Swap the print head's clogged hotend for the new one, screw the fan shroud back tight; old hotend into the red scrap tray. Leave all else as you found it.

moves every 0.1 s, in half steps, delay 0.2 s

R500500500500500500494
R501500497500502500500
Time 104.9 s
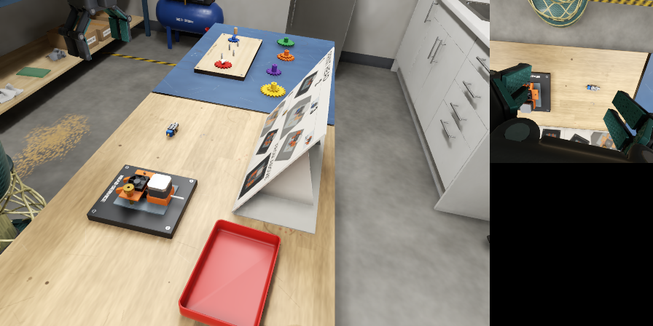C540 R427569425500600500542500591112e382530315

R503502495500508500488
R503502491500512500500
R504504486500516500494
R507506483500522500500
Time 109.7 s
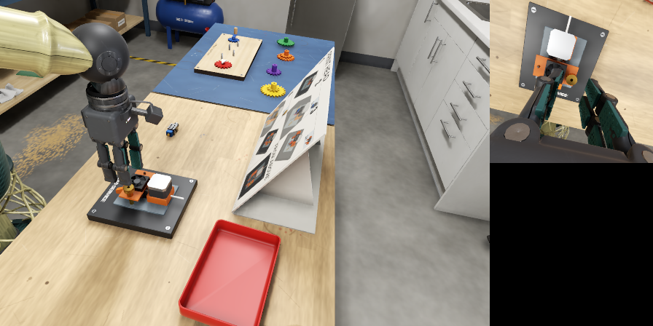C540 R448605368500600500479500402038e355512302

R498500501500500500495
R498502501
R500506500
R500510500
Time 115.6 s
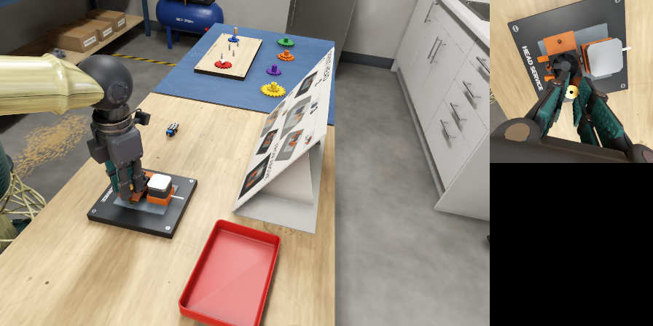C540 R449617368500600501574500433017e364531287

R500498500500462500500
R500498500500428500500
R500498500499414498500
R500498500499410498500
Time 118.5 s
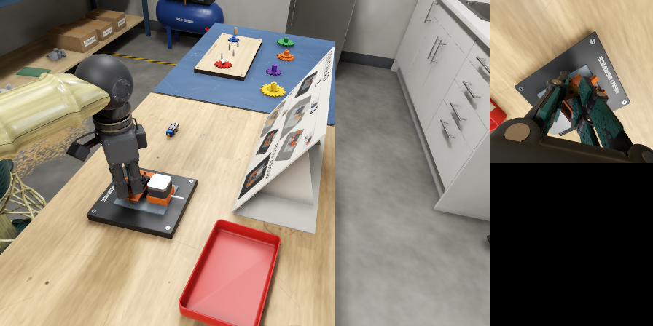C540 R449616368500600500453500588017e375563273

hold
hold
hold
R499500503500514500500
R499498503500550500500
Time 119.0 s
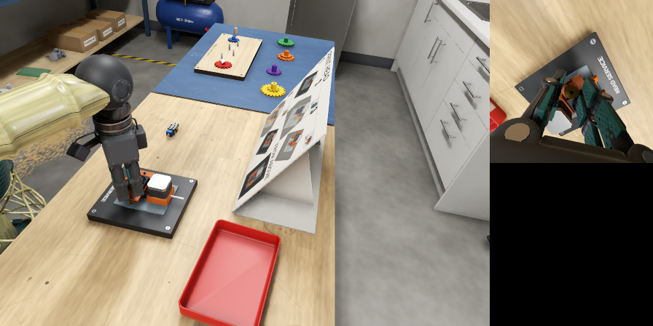C540 R449616368500600500453500588028e375563273

R500498500500578500500
R500500500500588500500
R500500500500590500500
R500500500500590500500
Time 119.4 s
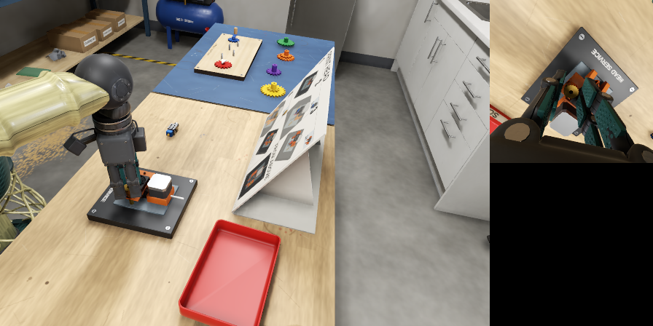C540 R449616368500600500485500599028e374559274

R500498500502590499500
R500498500503590501500
R500498500501590502500
R500500500500588500500
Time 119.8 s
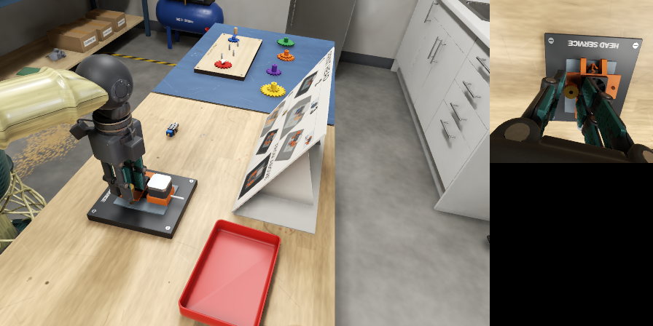C540 R449617368501600500551499586028e371552276

R498500501500588500500
R498498501500590500500
R501498502500590500500
R501498502500590500500
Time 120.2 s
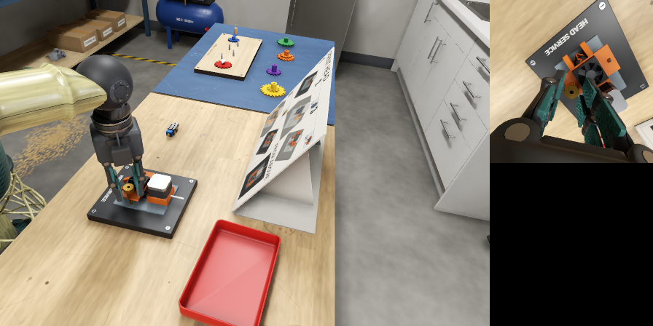C540 R449617368500600501594500534028e369544279

R500498500500590500500
R500500500502590499500
R500500500502588499500
R500498500500588500500
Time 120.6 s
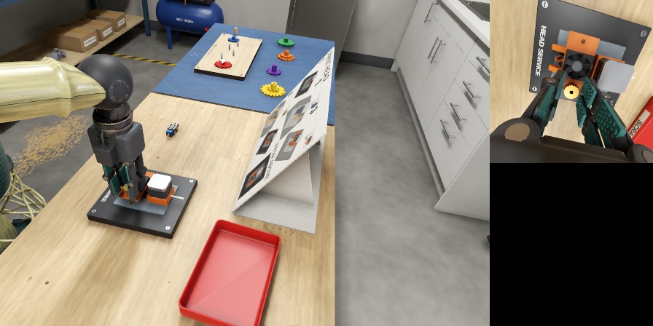C540 R449616368500600500594500466028e366536284

R498498501500582500500
R499498503500548500500
R500500500500514500500
R502502499
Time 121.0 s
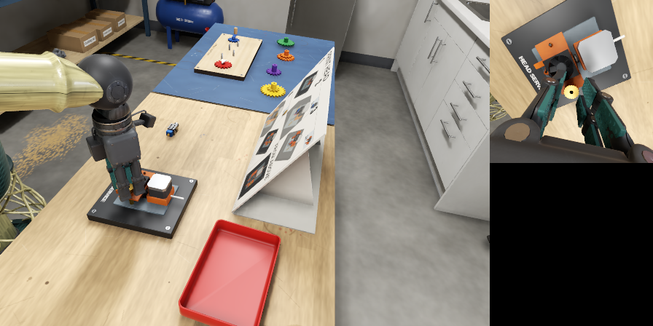C540 R449616368501600501553500415028e362527290

hold
hold
hold
R500500500500500500472
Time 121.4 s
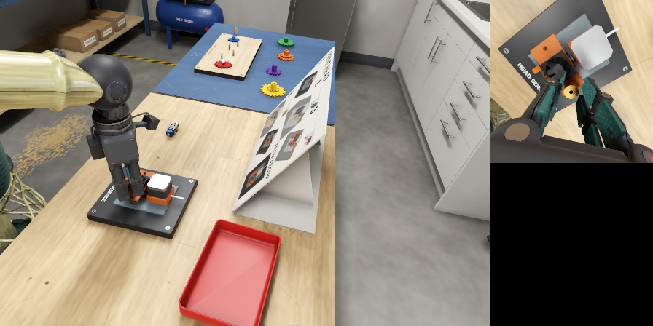C540 R449616368501600501547500412028e362526290

hold
hold
hold
hold
hold
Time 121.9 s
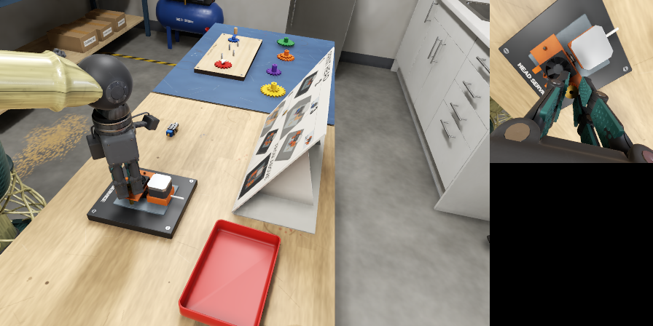C540 R449616368501600501547500412017e362526290

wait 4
R500500500500492500500
R500500500500458500500
R500500500500426500500
R500500500500414500500
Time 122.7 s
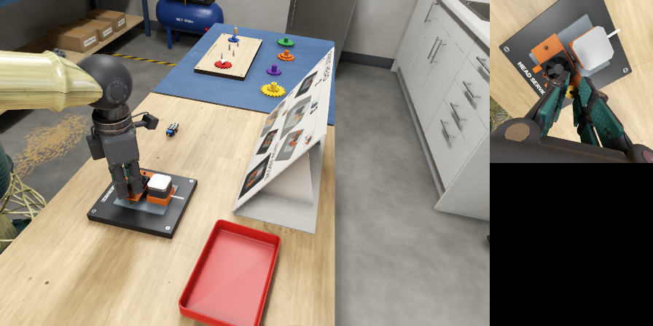C540 R449616368501600501553500415017e362527290

R500498500500412500500
R499498498500412500500
R499498498500412500500
R499498498499412498500
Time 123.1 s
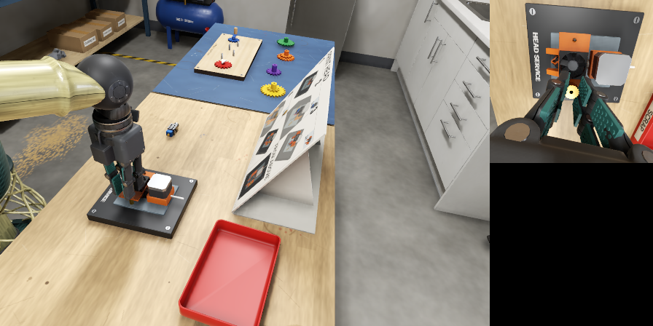C540 R449616368500600501594500465017e366535284

R500498500499412498500
R500498500500412500500
R500498500500412500500
R500498500499412498500
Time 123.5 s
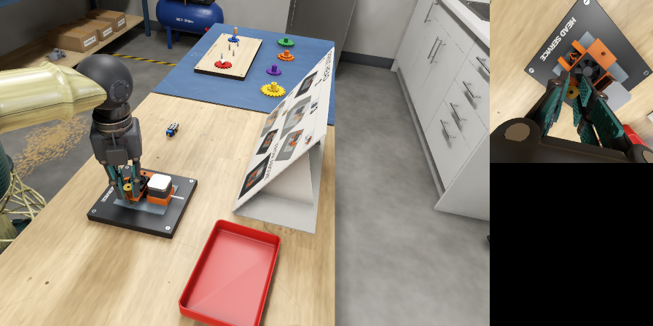C540 R449616368500600501595500532017e369544279

R500498500499412498500
R500498500500412500500
R500498500500414500500
R498498501500438500500
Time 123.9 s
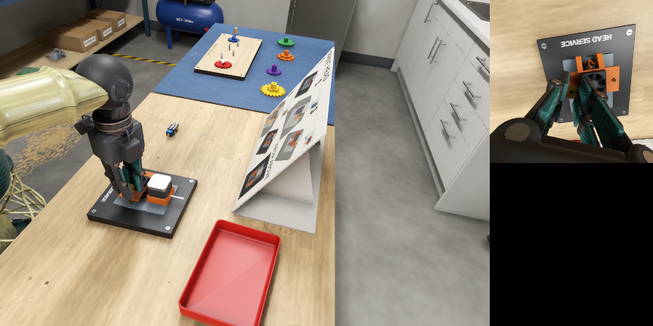C540 R449616368500600500554500584017e371552276

R498498501500474500500
hold
hold
R500496500500500500500
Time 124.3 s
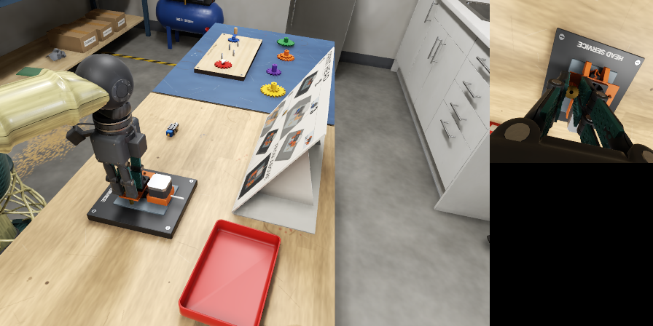C540 R449616368500600500520500598017e373557275

hold
hold
R498496501
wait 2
R499496503500502500514
R499496503500502500511
hold
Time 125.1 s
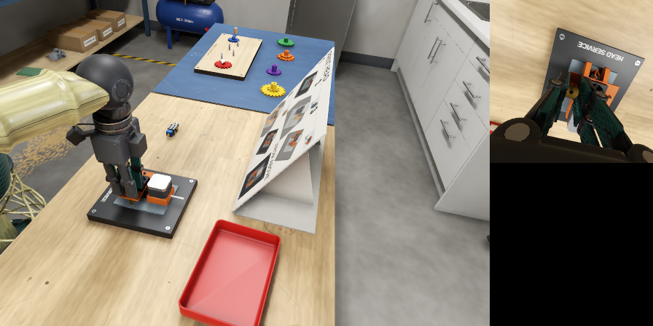C540 R449616368500600500519500598017e373557275

hold
hold
hold
hold
R500502500
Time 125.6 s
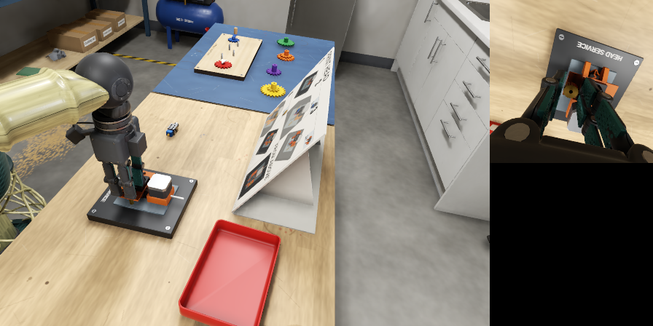C540 R449616368500600500520500598028e373557275

R500504500
hold
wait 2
R500500500500500500472
hold
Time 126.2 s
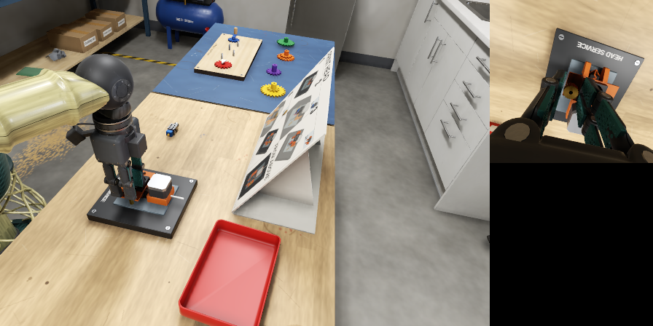C540 R449616368500600500520500598028e373557275

hold
hold
hold
hold
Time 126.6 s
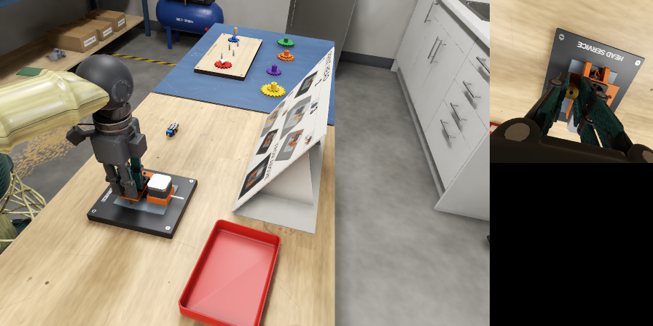C540 R449617368500600500520500598017e373557275

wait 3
R501500502500490500500
R501500502500474500500
R501500502500462500500
R500498500500460500500
R500498500500460500500
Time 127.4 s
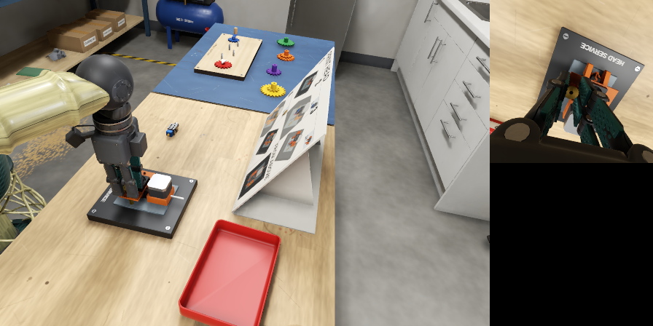C540 R449617368500600500507500600017e373558274

R500498500500460500500
R500498500500460500500
R500498500500460500500
R500498500500460500500
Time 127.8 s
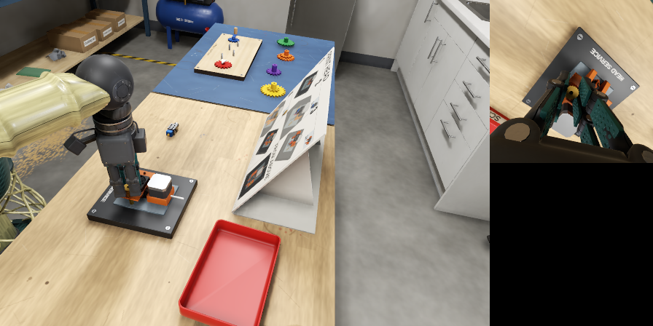C540 R449617368500600500477500597017e374561274

R500498500500468500500
hold
hold
hold
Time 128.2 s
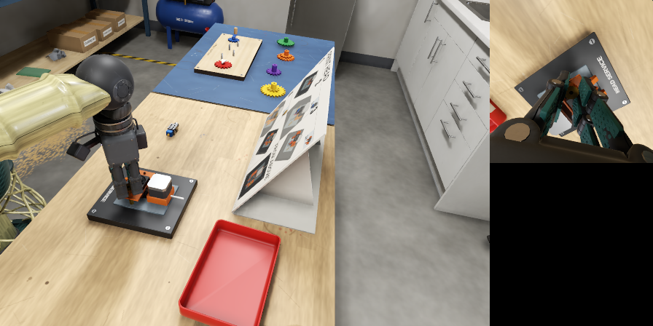C540 R449617368500600500453500588017e375563273

R500500500500500500515
R500500500500500500511
hold
hold
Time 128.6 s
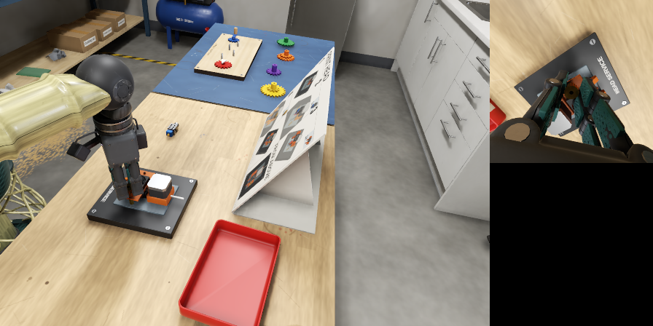C540 R449617368500600500452500588030e375564273

hold
hold
R499500503500520500500
R501500502500558500500
R501498502500582500500
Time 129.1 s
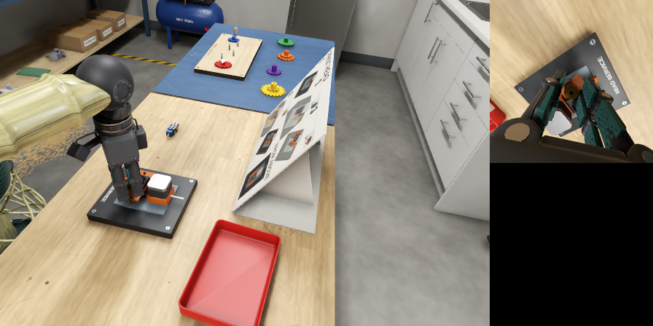C540 R449617368500600500454499589028e375564273

R500498500500588500500
R500498500500590500500
R500500500501590502500
R498500501500590500500
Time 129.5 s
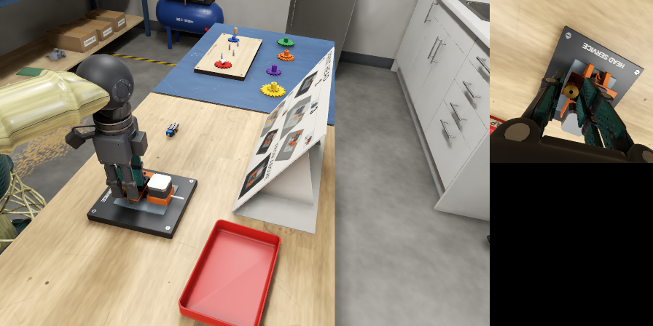C540 R449617368500600500514500599028e373558274

R500500500500590500500
R500498500500588500500
R500498500500588500500
R500498500500590500500
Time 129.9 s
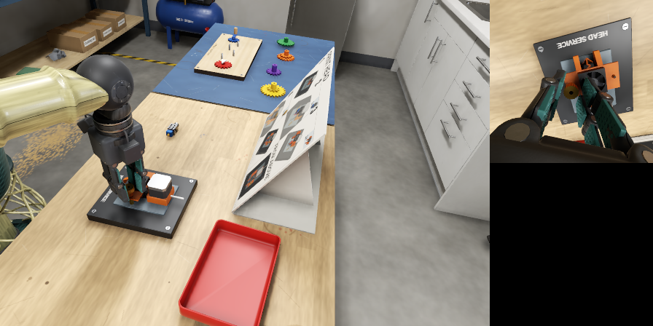C540 R449617368500600501574500567028e371550277

R500498500500590500500
R499500503500590500500
R499500503500590500500
R500498500500588500500
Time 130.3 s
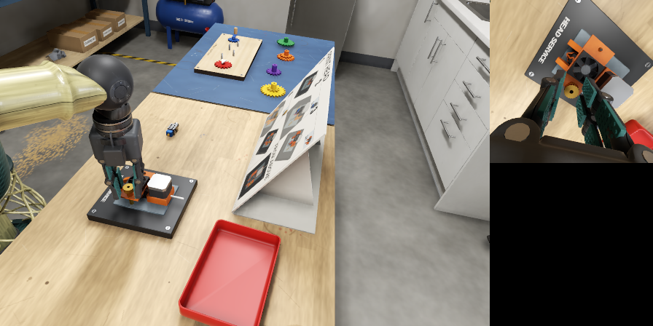C540 R449616368500600501600500505028e368542280

R502498499500588500500
R500500500500590500500
R498500501500590500500
R500498500500576500500
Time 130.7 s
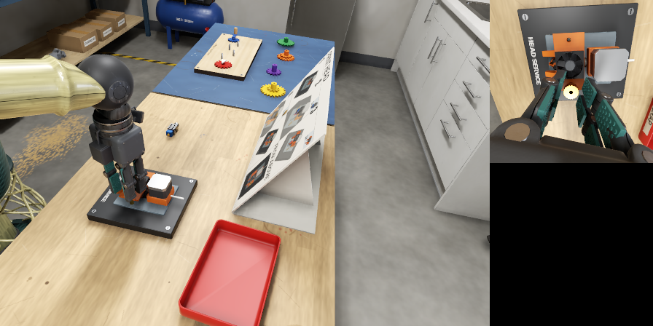C540 R449617368500600500580500440028e365534285

R500498500500540500500
hold
hold
hold
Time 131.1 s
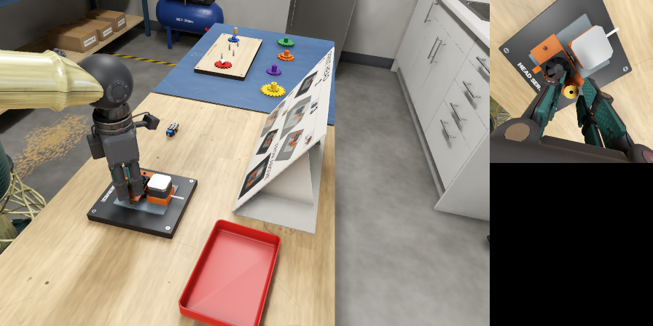C540 R449616368500600500547500412028e363527290

hold
R500500500500500500472
hold
hold
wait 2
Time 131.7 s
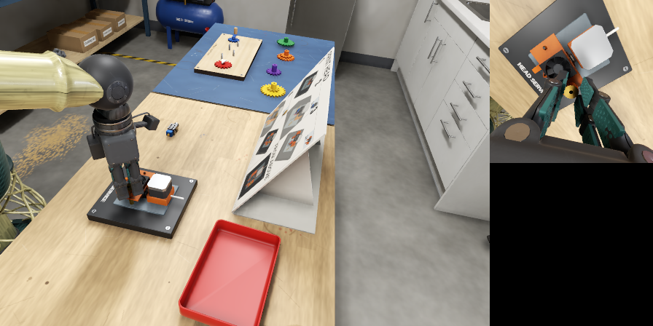C540 R449616368500600500547500412018e363527290

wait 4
R500500500500486500500
R500500500500452500500
R500500500500426500500
R500498500500416500500
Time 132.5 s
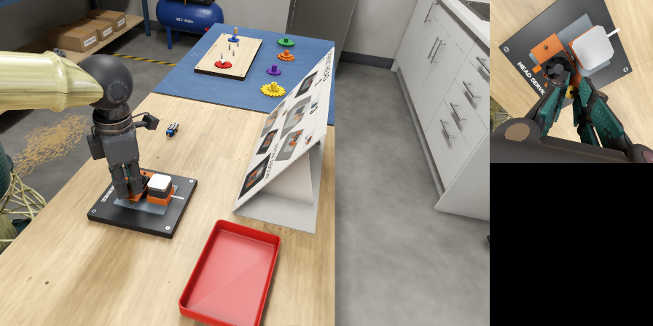C540 R449617368500600500551500414017e363527290

R500498500502414499500
R500498500502414499500
R500498500502414499500
R500498500500414500500
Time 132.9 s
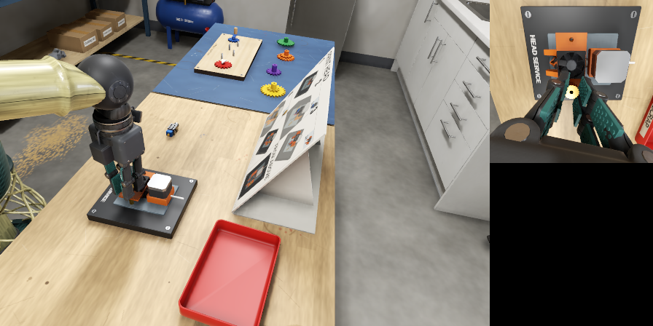C540 R449616368500600500591500459017e366536284

R500498500500414500500
R500498500502414499500
R500498500502414499500
R500498500500414500500
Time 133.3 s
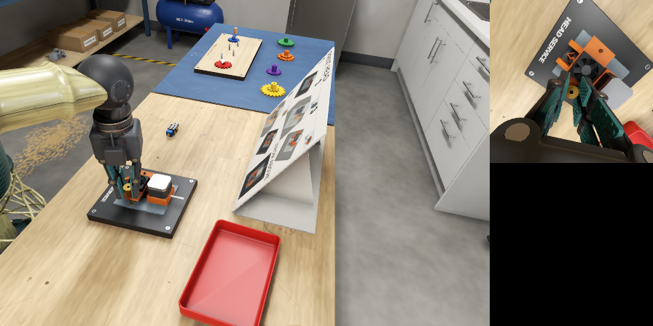C540 R449616368500600500597500524017e369545279

R500498500500414500500
R500498500500414500500
R500498500500414500500
R500498500502414499500
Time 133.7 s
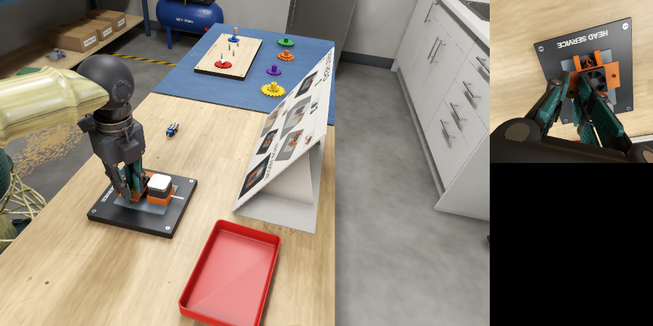C540 R449616368500600500562500579017e371552276

R500498500502416499500
R498498501500414500500
R499498503500414500500
R499498503500428500500
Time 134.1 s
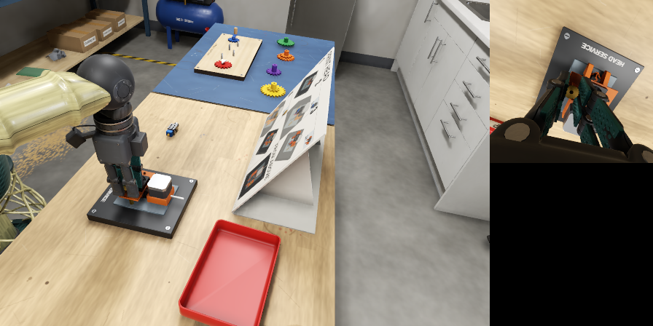C540 R449616368499600500501500600017e374559274

R498498501502462499500
hold
hold
R500498500500500500500
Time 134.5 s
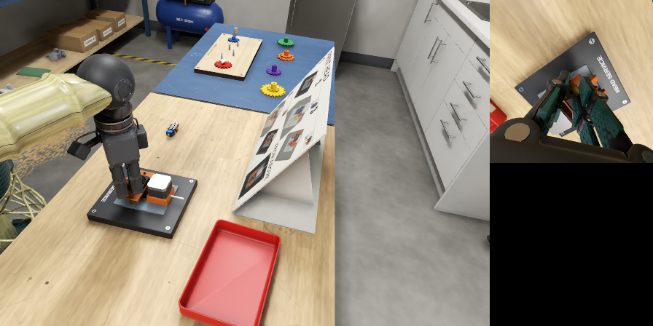C540 R449616368499600500453500588017e375564273

R501496502
hold
hold
hold
hold
R500494500
hold
R500500500
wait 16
R500500500500500500514
R500500500500500500511
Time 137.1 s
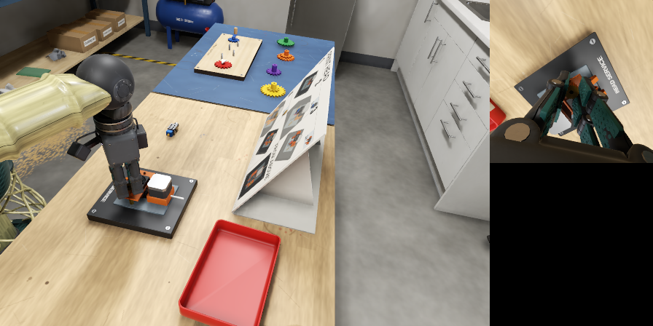C540 R449616368500600500452499588017e375564273

hold
hold
hold
hold
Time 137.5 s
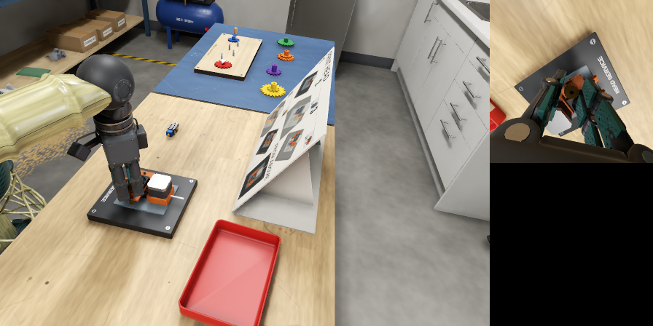C540 R449616368500600500452499588028e375564273

R501500502500520500500
R501500502500558500500
R498498501500582500500
R498498501500588500500
R500498500500590500500
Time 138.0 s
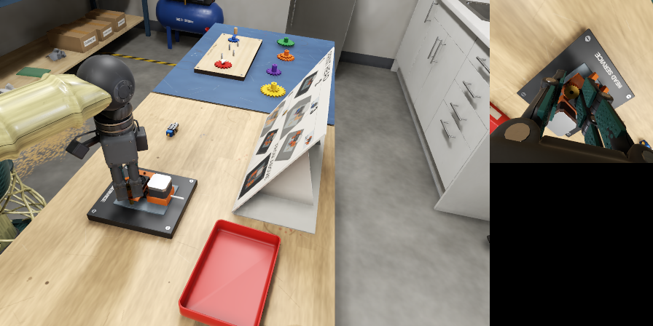C540 R449617368500600501472499596028e375562274

R500500500500590500500
R499498503500590500500
R498500501501590502500
R500498500500588500500
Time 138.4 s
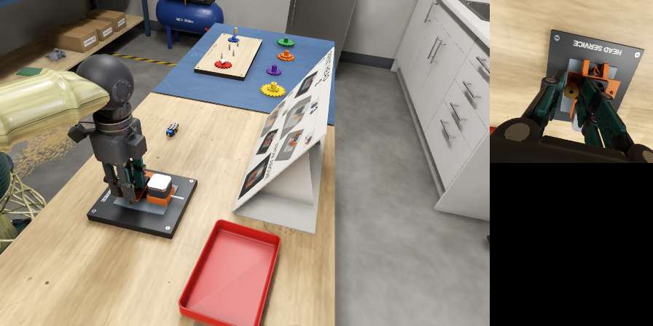C540 R449616368500600501539499592028e372555275

R502498499500588500500
R500498500500590500500
R500500500500590500500
R500500500500590500500
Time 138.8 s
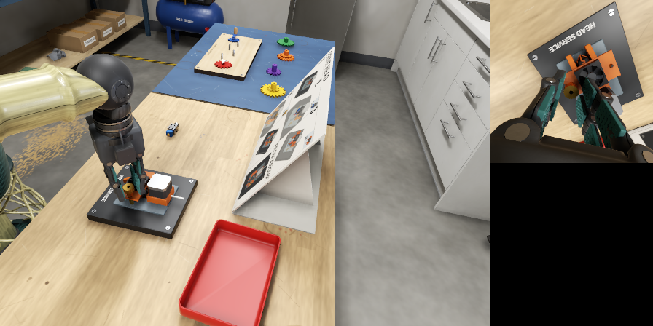C540 R449616368500600501588500547028e370547278

R498498501500590500500
R498498501500588500500
R501500502500588500500
R501500502500590500500
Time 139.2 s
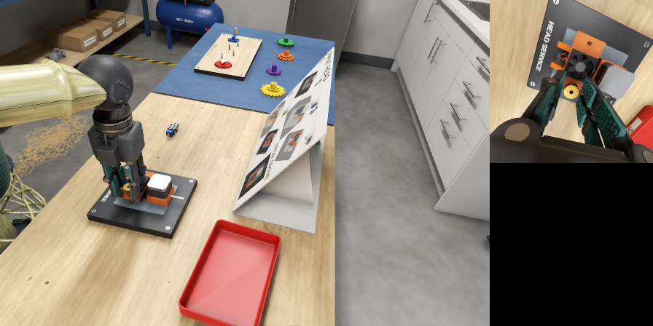C540 R449616368500600500598500479028e367538282

R500498500500590500500
R500498500500576500500
R500498500500540500500
R500500500
